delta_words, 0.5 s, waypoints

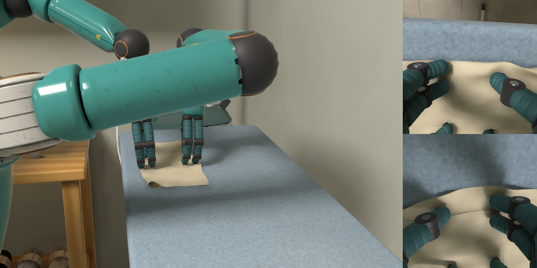R -28 349 977, -6 100 -3, 19 -2 -98, 38, tips 0 -28 145, 12 27 147, -12 28 147. L -120 348 958, 8 100 0, -19 1 98, 40, tips 0 29 145, 12 -29 147, -12 -28 147. Camera 1245, 0 30 95, 100 0 0

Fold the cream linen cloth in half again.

R down 5 tipaway 0 close 38t500524494i500480496m500479495 L down 5 away 1 tipaway 0 close 38t500478495i500518497m500519496
